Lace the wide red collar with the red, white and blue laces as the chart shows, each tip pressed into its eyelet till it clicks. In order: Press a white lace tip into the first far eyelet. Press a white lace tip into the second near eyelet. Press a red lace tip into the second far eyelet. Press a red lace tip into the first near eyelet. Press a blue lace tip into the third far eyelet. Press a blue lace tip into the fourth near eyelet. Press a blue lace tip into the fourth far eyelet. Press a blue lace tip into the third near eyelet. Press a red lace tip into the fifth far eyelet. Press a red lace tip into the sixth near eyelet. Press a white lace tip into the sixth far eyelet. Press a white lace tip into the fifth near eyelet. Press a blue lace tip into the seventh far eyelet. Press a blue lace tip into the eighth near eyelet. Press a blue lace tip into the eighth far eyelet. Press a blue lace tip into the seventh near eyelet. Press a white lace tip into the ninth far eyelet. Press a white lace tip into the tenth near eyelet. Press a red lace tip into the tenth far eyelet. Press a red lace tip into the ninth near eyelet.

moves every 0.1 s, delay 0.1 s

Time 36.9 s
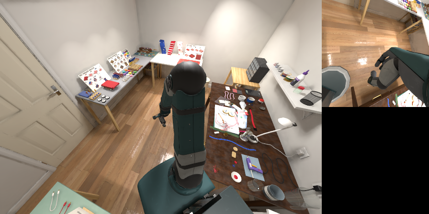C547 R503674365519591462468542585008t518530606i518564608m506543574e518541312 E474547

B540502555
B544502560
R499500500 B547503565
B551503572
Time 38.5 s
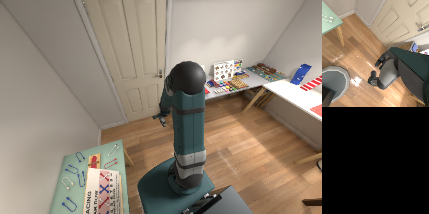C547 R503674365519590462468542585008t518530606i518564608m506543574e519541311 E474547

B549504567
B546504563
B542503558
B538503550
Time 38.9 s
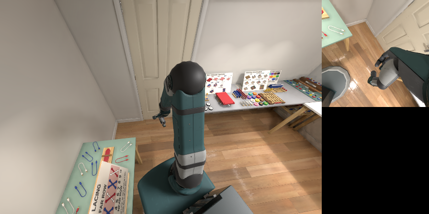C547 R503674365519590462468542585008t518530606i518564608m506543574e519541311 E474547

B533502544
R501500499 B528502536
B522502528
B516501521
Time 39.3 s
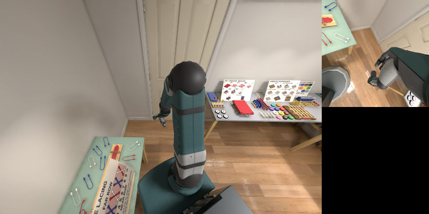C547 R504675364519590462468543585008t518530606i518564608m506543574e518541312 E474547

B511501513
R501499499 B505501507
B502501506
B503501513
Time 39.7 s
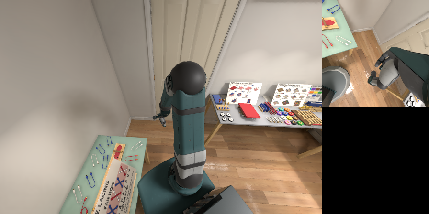C547 R504674364519590462468543585008t518530606i518564608m506543574e517541313 E474547

B507501523
B510501531
B514501538
B517502546
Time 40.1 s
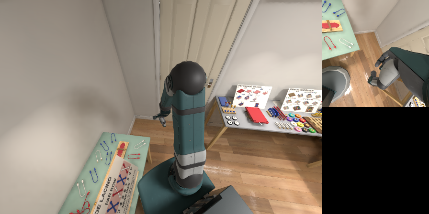C547 R504674364519590462468542585008t518530606i518564608m506543574e518541313 E474547

B519502552
R499500500 B521502558
B524502564
R499500500 B526502569
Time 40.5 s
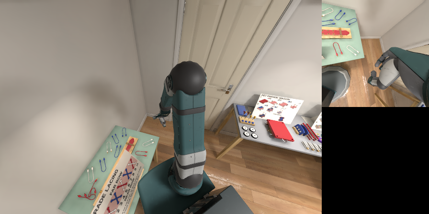C547 R503674364519591462468542585008t518530606i518564608m506543574e518541312 E474547

B527503573
B528503576
B528503576
B528502575
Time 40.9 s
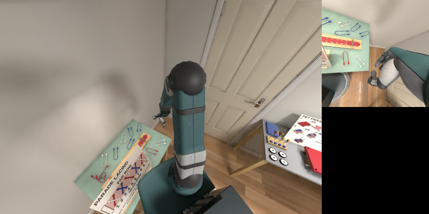C547 R503674364519590462468542585008t518530606i518564608m506543574e519541312 E474547

B528502575
B528502575
R499500500 B526502573
B524502567
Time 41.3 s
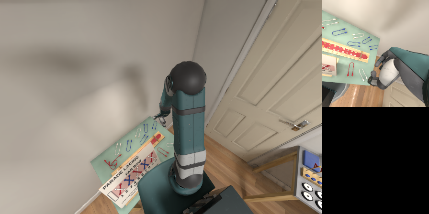C547 R503674364519590462468542585008t518530606i518564608m506543574e519541312 E474547

B523502563
B521502557
B519501550
B516501543
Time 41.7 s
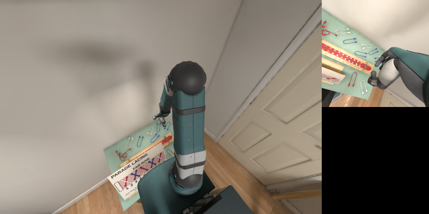C547 R503674364519590462468543585008t518530606i518564608m506543574e518541312 E474547

R501500499 B513501537
B509501529
B506501520
B503501511
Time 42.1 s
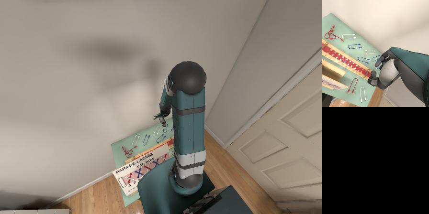C547 R504674364519590462468543585008t518530606i518564608m506543574e517541313 E474547

R501500500
hold
hold
hold
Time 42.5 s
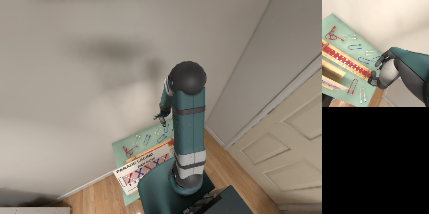C547 R504674364519590462468542585008t518530606i518564608m506543574e517541313 E474547

hold
hold
hold
B500500500
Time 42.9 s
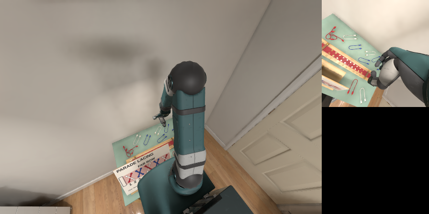C547 R504674364519590462468542585008t518530606i518564608m506543574e517541313 E474547

R500502500
R500508500e500508500
R500516500e500517499
R500523500e500523500
R500527500e499524504
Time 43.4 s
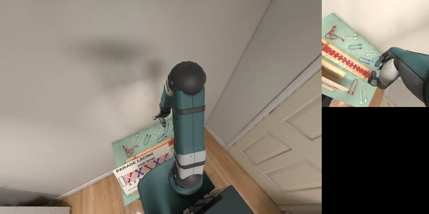C547 R504675364519590462468542585008t518530606i518564608m506543574e517541314 E474547

R500526500e499523504
R500522500e500521501
R500519500e500520499
R500519500e500520499
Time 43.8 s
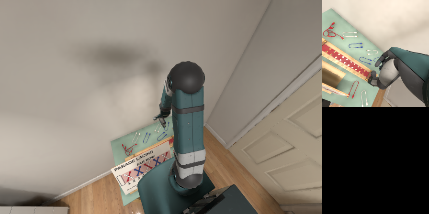C547 R504676364519590462468543585008t518530606i518564608m506543574e516542315 E474547

R500520500e500521500
R500521500e500521500
R500518500e501519497
R500511500e501515494
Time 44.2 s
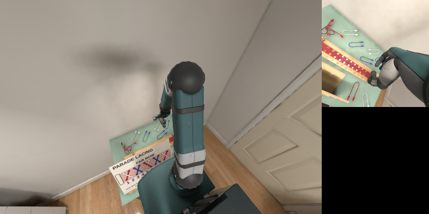C547 R504676364519590462468542585008t518530606i518564608m506543574e516542315 E474547

hold
hold
hold
hold
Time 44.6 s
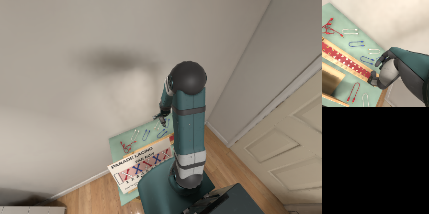C547 R504674365519591462468542585008t518530606i518564608m506543574e517541313 E474547

hold
E505504
E526520
E554542
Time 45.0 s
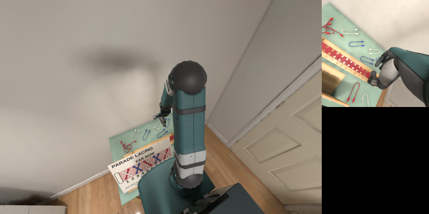C547 R505674365518590462469542585008t518530606i518564608m506543574e518541313 E474547

E575559
E576559
E555543
hold
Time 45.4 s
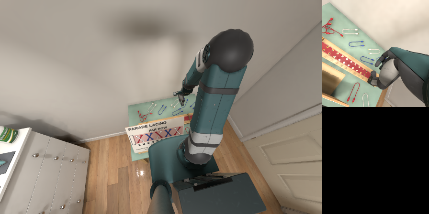C560 R542670361507590458494542590008t518530606i518564608m506543574e540537308 E490560

hold
hold
hold
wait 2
R494510507501498500500t499495500i499504500
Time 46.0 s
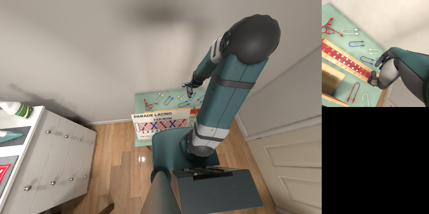C563 R551669358504590458500542591008t518530606i518564608m506543574e545536306 E494563

R486521516503495500500
R478534526506492499500
R472542532508490499500
R469546534510490499500i500501500
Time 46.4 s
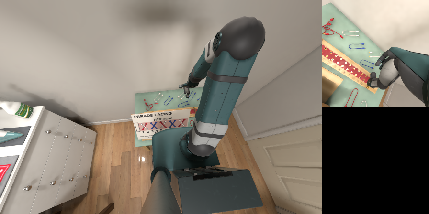C563 R546677365507592462494539592014t517526606i517567608m506543574e544541315 E494563

R468547534511491500500
R468547534511491500500
R467546534511492500500
R467546535511492501500
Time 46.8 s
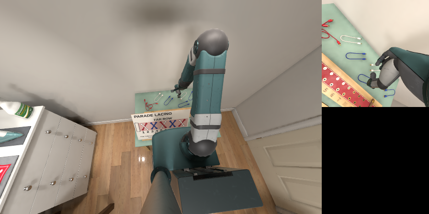C563 R534697379513596475482527595015t517525606i517568608m506543574e538557333 E494563

R467547535511493501500
R468547535512493501500
R468546534512493501500
R471542531510494501500
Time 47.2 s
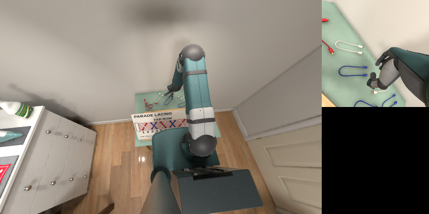C563 R521717395514599491471513595015t517525606i517568608m506543574e530577345 E494563

R474537528509496501500
R480529522507497501500
R486519514504498501500
R492509507
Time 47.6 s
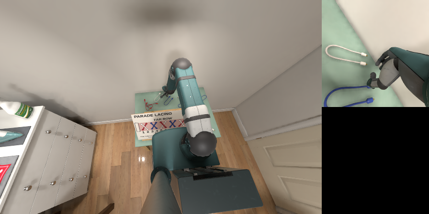C563 R511733406513599503465502594015t517525606i517568608m506543574e524596350 E494563

hold
hold
R500500500
R499501500t501505500i501495500
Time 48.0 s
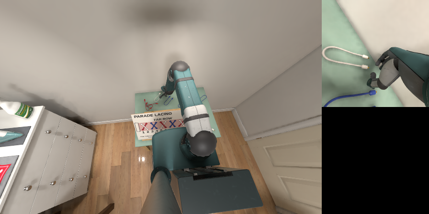C563 R509735408512599504464500593015t517525606i517568608m506543574e523600351 E494563

R493506497500498500500
R488512495500497500500i501495500
R489515495i500495500
R493515497500499500500t500501500i500495500
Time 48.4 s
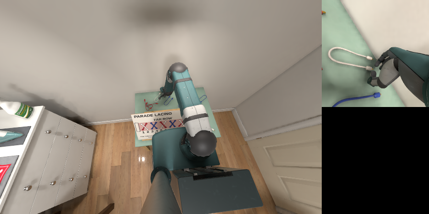C563 R506738407512599505462500592008t518530606i518563608m506543574e521602351 E494563

R497511499500499500500t500501500i500495500
R499507499t500503500i501495500
Rt500504500i501495500
Rt500504500i501495500
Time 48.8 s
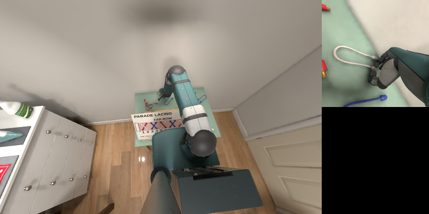C563 R504742407512599505461500592003t518532606i519558608m506543574e520606351 E494563

Rt500500499i500499499
Rt500503498i500497498m500500498
Rt501506496i501495496m500500497
Rm500500497
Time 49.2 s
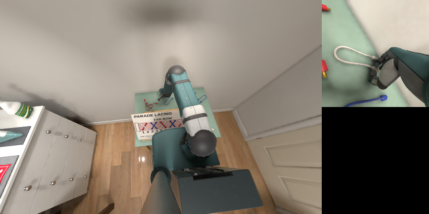C563 R504742407512599505461500592002t518533606i519557607m506543573e520606351 E494563

Rt500506497i501493497m500500497
Rt500505498m500500497
Rm500500497
Rm500500497
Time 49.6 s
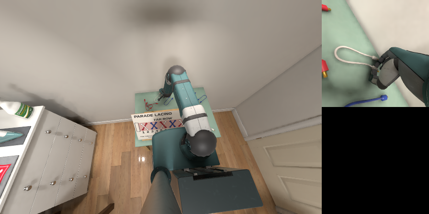C563 R504742407512599505461500592000t518535605i519556607m506543569e520606351 E494563

R501499500m500500497
R501497500
R500492500t500505498m500500497
R500486500
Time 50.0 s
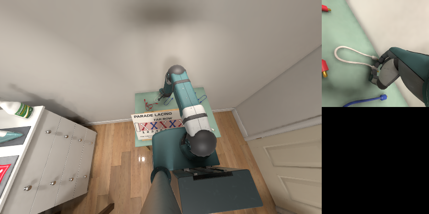C563 R504741406512599505461500592000t518535606i519556608m506544566e520606351 E494563

R500481500
R500481500m500501498
R500487500
hold
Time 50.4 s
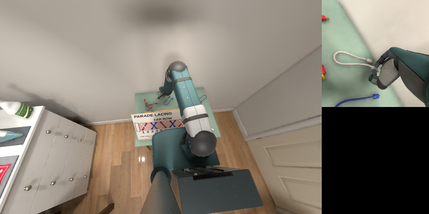C563 R504734407512599505461500592001t518535606i519556608m506544563e520599350 E494563

hold
hold
hold
R509501490501499499500
R519502478502498497500
